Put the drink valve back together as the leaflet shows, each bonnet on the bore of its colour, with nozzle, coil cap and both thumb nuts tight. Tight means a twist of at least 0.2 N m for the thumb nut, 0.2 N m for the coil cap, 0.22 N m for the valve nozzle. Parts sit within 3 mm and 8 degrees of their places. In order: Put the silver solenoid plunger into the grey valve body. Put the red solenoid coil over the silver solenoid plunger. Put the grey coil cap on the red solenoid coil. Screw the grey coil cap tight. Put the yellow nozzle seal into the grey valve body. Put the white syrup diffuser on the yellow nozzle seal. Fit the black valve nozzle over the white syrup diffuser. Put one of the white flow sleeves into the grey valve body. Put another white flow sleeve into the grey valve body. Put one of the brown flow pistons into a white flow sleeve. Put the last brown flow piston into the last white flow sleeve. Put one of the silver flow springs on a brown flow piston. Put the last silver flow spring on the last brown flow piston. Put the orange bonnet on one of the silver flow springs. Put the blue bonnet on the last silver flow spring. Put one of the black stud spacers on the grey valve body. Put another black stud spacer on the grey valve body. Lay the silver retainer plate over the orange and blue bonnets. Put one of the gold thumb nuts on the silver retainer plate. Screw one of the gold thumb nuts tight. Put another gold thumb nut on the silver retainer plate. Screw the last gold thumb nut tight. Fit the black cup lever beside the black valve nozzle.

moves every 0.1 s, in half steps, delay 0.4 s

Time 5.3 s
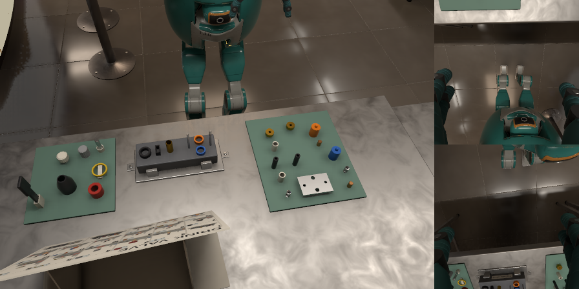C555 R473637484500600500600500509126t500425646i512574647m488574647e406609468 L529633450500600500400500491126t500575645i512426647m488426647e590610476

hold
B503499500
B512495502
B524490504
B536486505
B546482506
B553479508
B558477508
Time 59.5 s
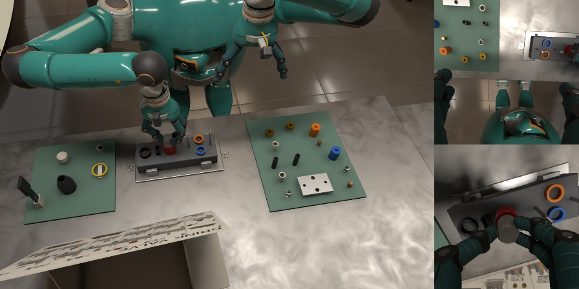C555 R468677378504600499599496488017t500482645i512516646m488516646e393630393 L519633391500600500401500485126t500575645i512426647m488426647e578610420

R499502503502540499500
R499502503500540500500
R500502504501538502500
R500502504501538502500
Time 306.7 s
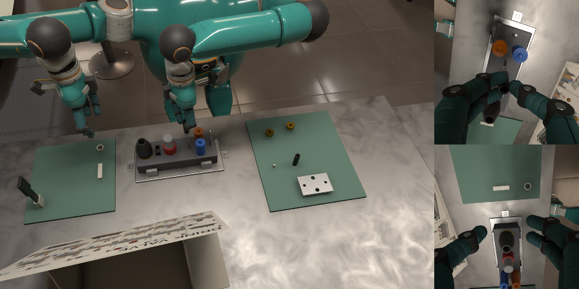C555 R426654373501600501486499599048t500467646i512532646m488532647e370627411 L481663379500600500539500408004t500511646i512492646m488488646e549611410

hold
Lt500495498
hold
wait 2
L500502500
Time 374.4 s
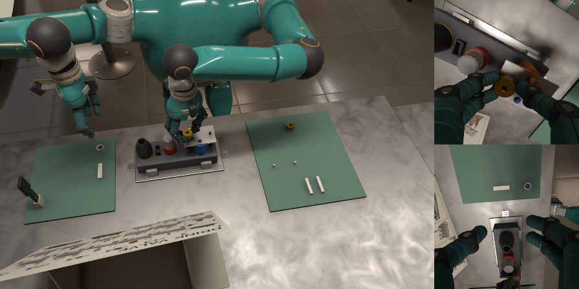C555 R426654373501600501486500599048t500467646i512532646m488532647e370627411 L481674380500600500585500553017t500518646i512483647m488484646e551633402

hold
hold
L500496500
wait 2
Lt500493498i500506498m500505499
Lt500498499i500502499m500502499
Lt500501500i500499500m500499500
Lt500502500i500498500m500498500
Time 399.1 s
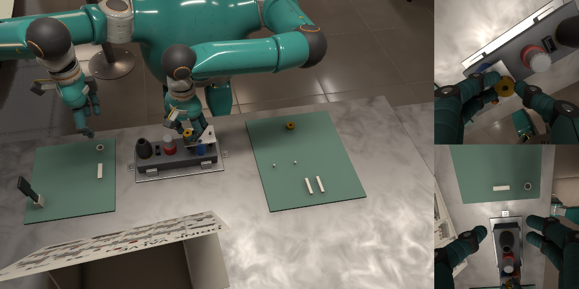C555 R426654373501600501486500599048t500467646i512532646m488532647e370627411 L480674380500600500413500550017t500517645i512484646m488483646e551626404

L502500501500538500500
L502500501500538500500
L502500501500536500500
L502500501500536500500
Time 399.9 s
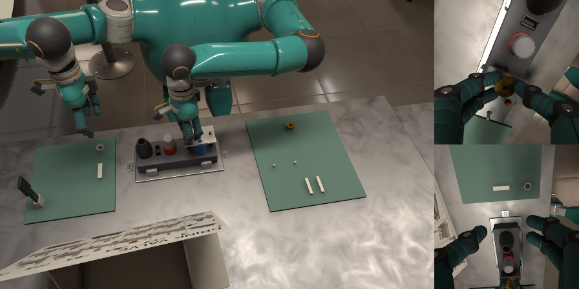C555 R426654373501600501486500599048t500467646i512532646m488532647e370627411 L480674380500600500451500587017t500517645i512485646m488483646e550628404

L502500501500532500500
L502500501500524500500
L502500501500516500500
L502500501500508500500
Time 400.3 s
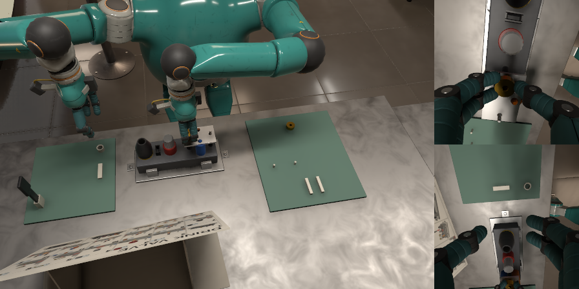C555 R426654373501600500486500599048t500467646i512532646m488532647e370627411 L480674380500600500481500598017t500517645i512484646m488483646e550629403

hold
hold
Lt500483493i500511496m500513495
L500500500500500500500t500480491i500514495m500515494
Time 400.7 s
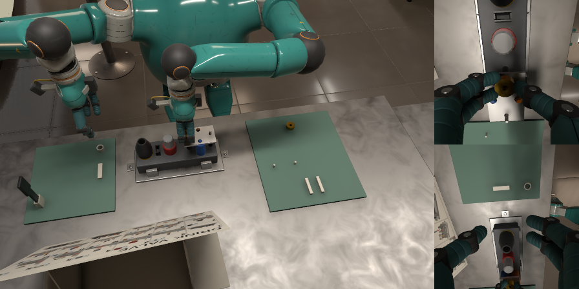C555 R426654373501600501486500599048t500467646i512532646m488532647e370627411 L481674381500600500494500600017t500517645i512484646m488483646e550629403

L500500500500504500500t500479490i500515494m500516493
L501500498500508500500
L501500498500514500500
L501500498500518500500
L501500498500518500500
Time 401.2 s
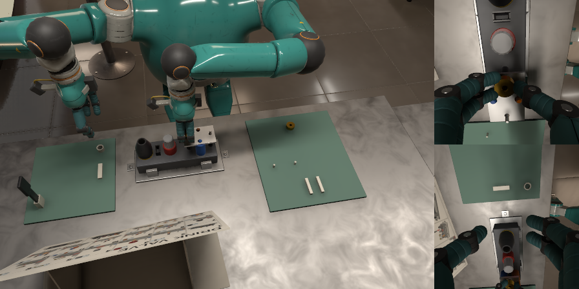C555 R426654373501600500486500599048t500467646i512532646m488532647e370627411 L480674381500600500495500600015t500516645i512485646m488483646e550629403

L501500498500518500500
L501498498500520500500
L501498498500520500500
L501500498500520500500
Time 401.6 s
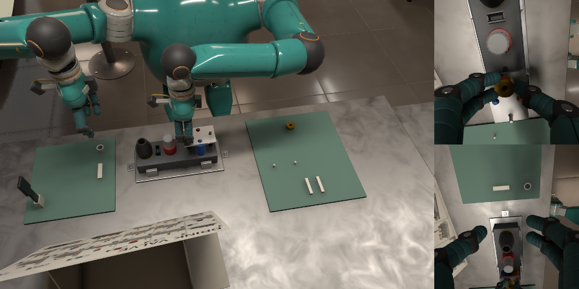C555 R426654373501600500486500599048t500467646i512532646m488532647e370627411 L481674381500600500508500600015t500516645i512485646m488483646e550630403

L501498498500520500500
L501498498500520500500
L501500498500520500500
L501498498500520500500
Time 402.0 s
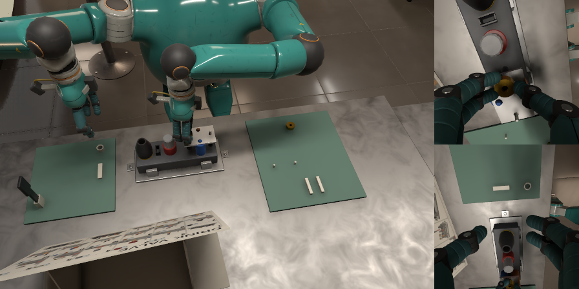C555 R426654373501600500486500599048t500467646i512532646m488532647e370627411 L481674381501600500522499597015t500516645i512485646m488483646e550630403

L501498498500518500500
L501500498500518500500
L501498498498520499500
L501498498500520500500
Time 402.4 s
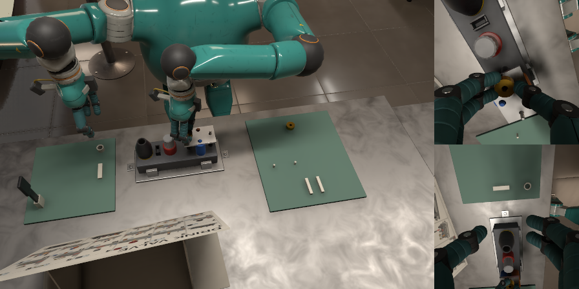C555 R426654373501600500486500599048t500467646i512532646m488532647e370627411 L481674381501600501537499593015t500516645i512485646m488483646e550631403

L501500498499520502500
L501500498499520502500
L500498500500520500500
L499500498500518500500
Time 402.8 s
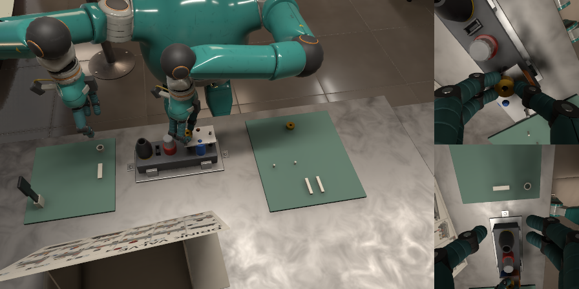C555 R426654373501600500486500599048t500467646i512532646m488532647e370627411 L481674381501600500550499587015t500516645i512485646m488483646e550631403

L499500498500518500500
L501498498500520500500
L499500498500520500500
L499500498500520500500
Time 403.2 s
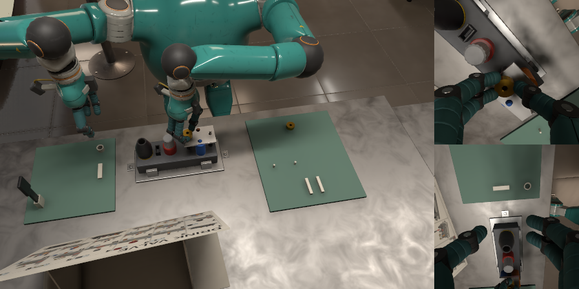C555 R426654373501600500486500599048t500467646i512532646m488532647e370627411 L481674381501600500562499578015t500516645i512485646m488483646e550632403

L499498498500520500500
L499498498500520500500
L499500498499520502500
L499500498499520502500
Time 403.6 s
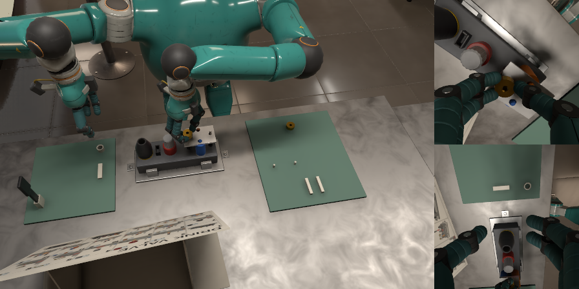C555 R426654373501600500486500599048t500467646i512532646m488532647e370627411 L481674381501600500572499570015t500516645i512486646m488483646e550632402

L499498498500518500500
L499498498498518499500
L499498498498520499500
L499498498500516500500
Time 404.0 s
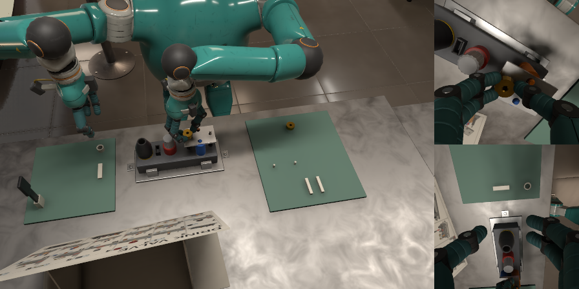C555 R426654373501600500486500599048t500467646i512532646m488532647e370627411 L481674381500600500583500557015t500516645i512485646m488483646e550633402

L499498498500510500500
L499498498499506502500
hold
hold
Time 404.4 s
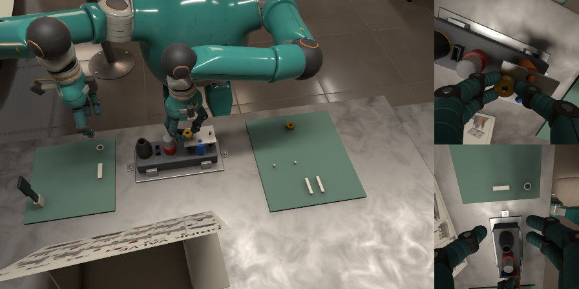C555 R426654373501600500486500599048t500467646i512532646m488532647e370627411 L481674381501600500589499546015t500516645i512485646m488483646e550633402

L500500500500500500500
hold
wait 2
Lt500482492i500511496m500514495
Lt500492497i500505498m500506498
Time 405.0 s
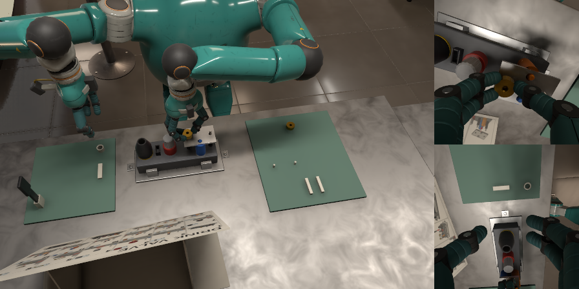C555 R426654373501600500486500599048t500467646i512532646m488532647e370627411 L481674381500600500590500543016t500517645i512485646m488483646e550634402

Lt500501500i500499500m500499500
Lt500502500i500498500m500498500
Lt500503500i500497500m500497500
Lt500503500i500497500m500497500
hold
Lm500500499
Lt500502500i500498500m500501500
L499498498m500500501
L499496496499498502500i500498500m500499501
L499496496499488502500
L501498498500476500500
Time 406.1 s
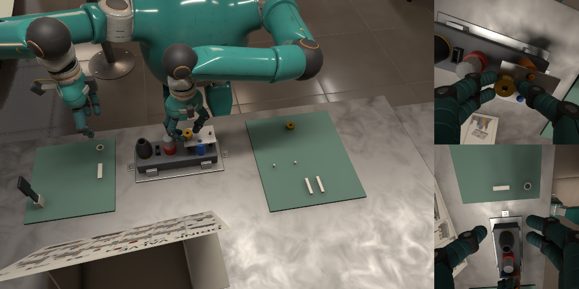C555 R426654373501600501486500599048t500467646i512532646m488532647e370627411 L481674381500600500590500543025t500522645i512480646m488479646e550634402

L499500502500450500500e501484502
L499500502500422500500e504468507
L500500500500406500500e503470505
L498498499500404500500
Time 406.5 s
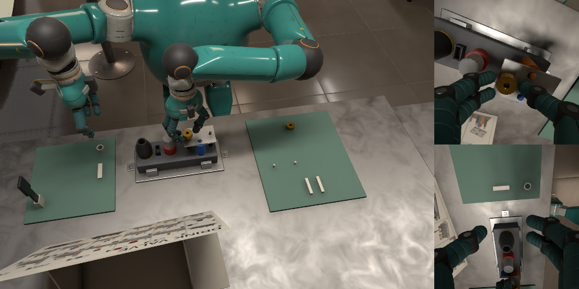C555 R426654373501600501486500599048t500467646i512532646m488532647e370627411 L481674380500600500588500548027t500523646i512479646m488479647e550633402

L499504502500404500500
L498500499500404500500
L498498499500404500500
L498500499500404500500
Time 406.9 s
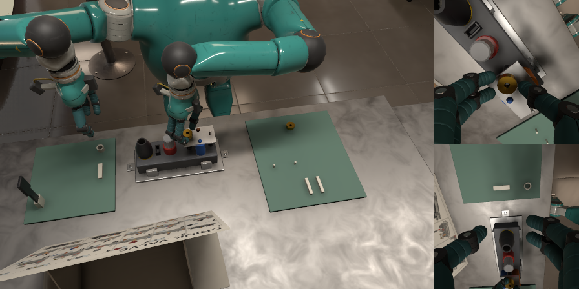C555 R426654373501600500486500599048t500467646i512532646m488532647e369626412 L481674380500600500538500592027t500523646i512478646m488479647e551628404

L498500499500404500500e500482506
L500500500500406500500e500480506
L500498500500406500500e500482506
L500496500500404500500
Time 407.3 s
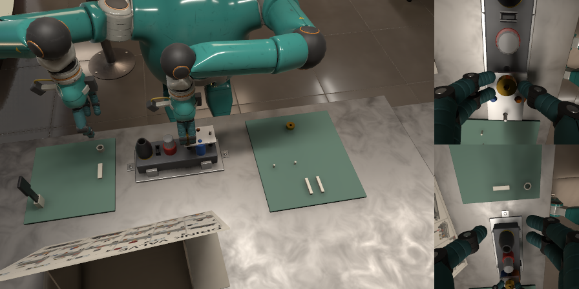C555 R426654373501600501486500599048t500467646i512532646m488532647e369626412 L480674380500600500477500597027t500523646i512478646m488479647e550626404

L501502498500404500500
L499498498500404500500
L501500498500404500500
L501500498500404500500
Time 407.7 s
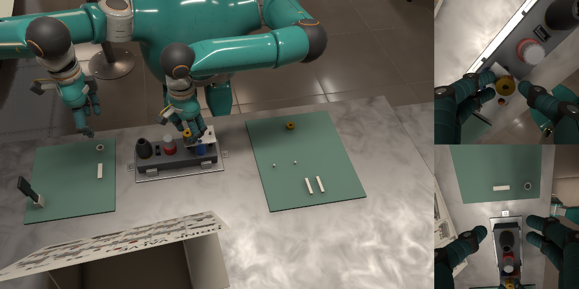C555 R426654373501600500486500599048t500467646i512532646m488532647e370627411 L480674380500600500419500558027t500523646i512478646m488479647e550622405

L500500500500404500500
L498500499500404500500
L501500498500404500500
L501500498500406500500
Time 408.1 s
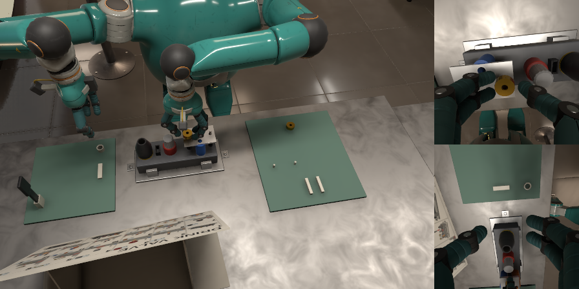C555 R426654373501600500486500599048t500467646i512532646m488532647e370627411 L480674380500600500400500490027t500523646i512478646m488479647e550620406

L502502501500406500500
L502502501500406500500
L502502501500426500500
L501502498500452500500
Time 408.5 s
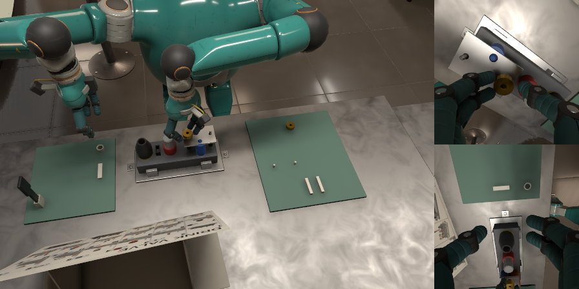C555 R426654373501600501486500599048t500467646i512532646m488532647e370627411 L480674379500600501438500421027t500523646i512478646m488479647e550616408

L501502498500476500500
L500500500500492500500
hold
L500500500500500500500
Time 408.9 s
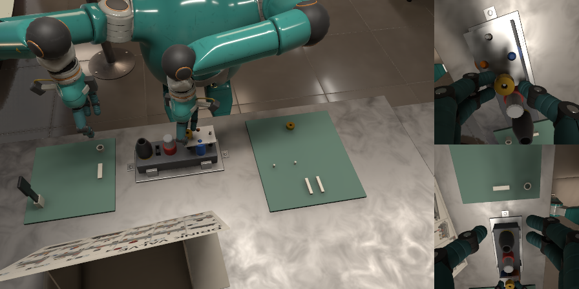C555 R426654373501600501486500599048t500467646i512532646m488532647e370627411 L481674379500600500488500401027t500523646i512478646m488479647e550613409

Lt500497500i500501500m500502500
Lt500495500i500504500m500505500
Lt500495500
Lt500495500i500504500m500505500
Lt500495500i500499500m500499500
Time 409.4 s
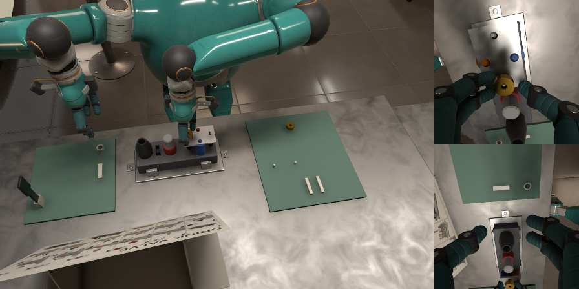C555 R426654373501600501486500599048t500467646i512532646m488532647e370627411 L481674379500600500492500400027t500523646i512478646m488479647e549613409

Lt500497499i500502500m500503499
Lt500491496i500508498m500509497
Lt500485492i500514495m500515494
Lt500482492i500516494m500516494
L500498500500502500500t500482492m500516494
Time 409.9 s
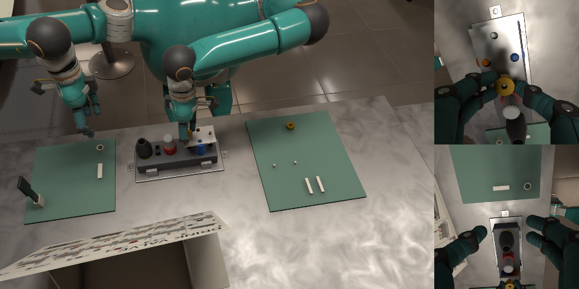C555 R426654373501600500486500599048t500467646i512532646m488532647e370627411 L481674379500600500492500400020t500517646i512480647m488481647e549613409

L498498499500506500500
L498500499500512500500
L498498499500516500500
L498498499500522500500
L498500499500526500500
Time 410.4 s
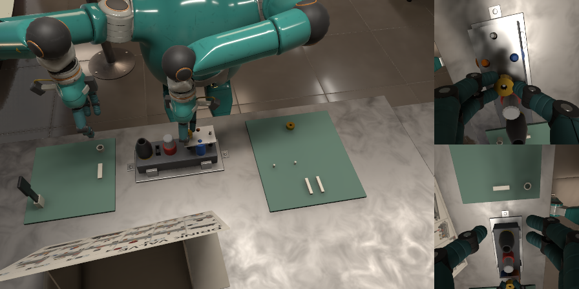C555 R426654373501600501486500599048t500467646i512532646m488532647e370627411 L481674379500600500490500401016t500515645i512482646m488483646e549613409

L500498500500528500500
L500498500500528500500
L498500501500528500500
L498500501500528500500
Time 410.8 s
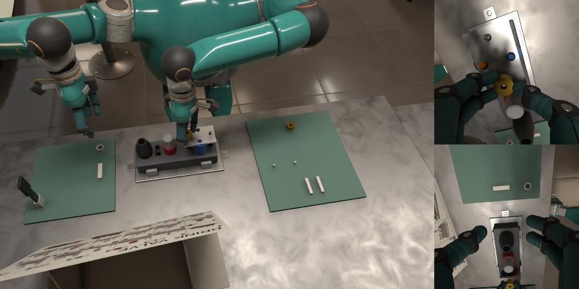C555 R426654373501600500486500599048t500467646i512532646m488532647e370627411 L481674379500600501477501403016t500515645i512482646m488483646e549614409

L498498501500528500500
L498498501500526500500
L499498502500526500500
L499498502499528502500
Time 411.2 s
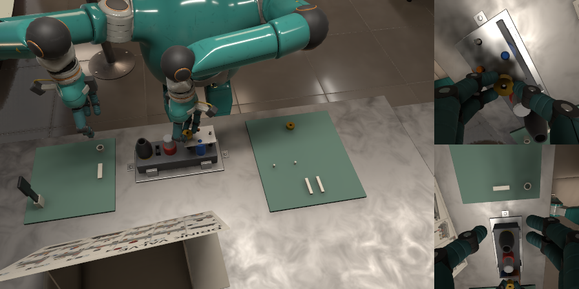C555 R426654373501600500486500599048t500467646i512532646m488532647e370627411 L480674379500600501455501411016t500515645i512482646m488483646e549616408

L498498501499528502500
L498498501500528500500
L498498501500528500500
L498498501500528500500
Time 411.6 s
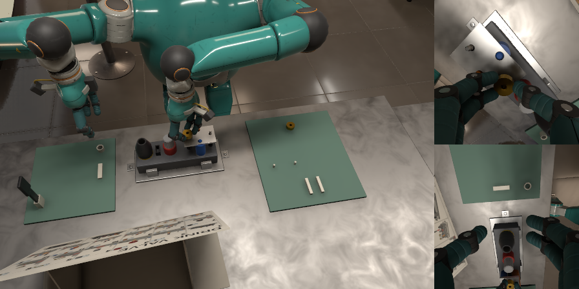C555 R426654373501600501486500599048t500467646i512532646m488532647e370627411 L480674380500600501438500422016t500516645i512482646m488483646e550617407

L498498501500526500500
L498498501500526500500e499496502
L499498502500528500500
L499498502500528500500
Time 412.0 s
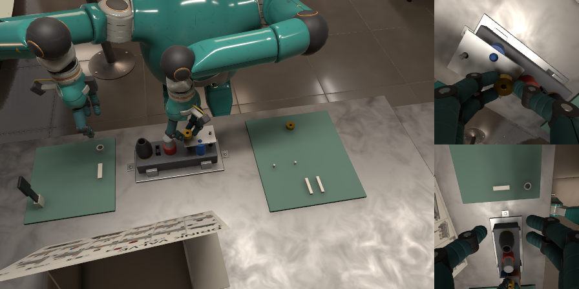C555 R426654373501600501486500599048t500467646i512532646m488532647e370627411 L480674380500600501424500434016t500515645i512482646m488483646e550618407

L499498502500528500500
L499500502500526500500
L499498502500526500500
L499498502500528500500
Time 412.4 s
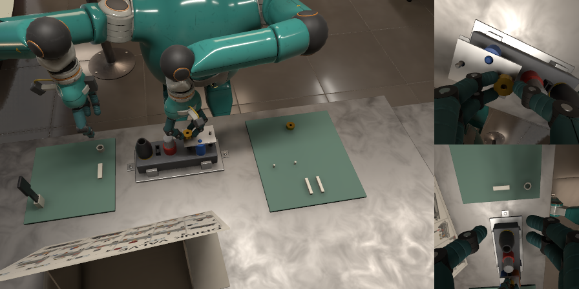C555 R426654373501600501486500599048t500467646i512532646m488532647e370627411 L480674380500600501413500451016t500515645i512482646m488483646e550618407

L499498502500528500500
L499498502500528500500
L499498502500528500500
L499498502500526500500
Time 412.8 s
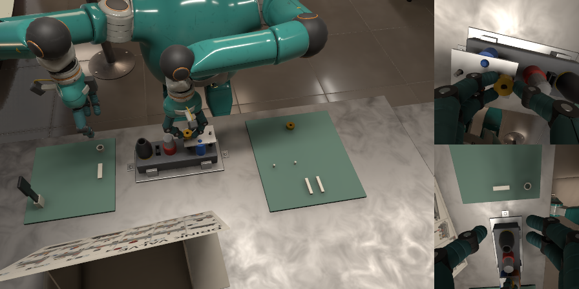C555 R426654373501600501486500599048t500467646i512532646m488532647e370627411 L480674380500600501404500473016t500515645i512482646m488483646e550620406

L499498502500526500500
L499498502500528500500
L499498502499528502500
L499498502499528502500
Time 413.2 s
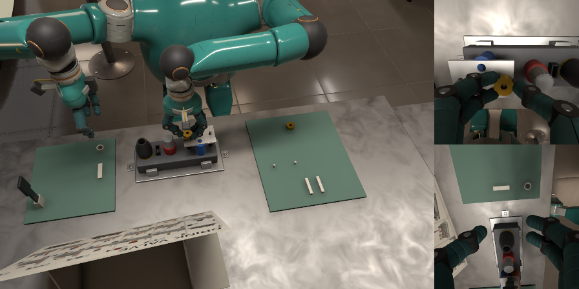C555 R426654373501600501486500599048t500467646i512532646m488532647e370627411 L480674380501600501400501493016t500515645i512482646m488483646e550621406

L499498502500526500500
L499498502500526500500
L499498502500528500500
L499498502500528500500
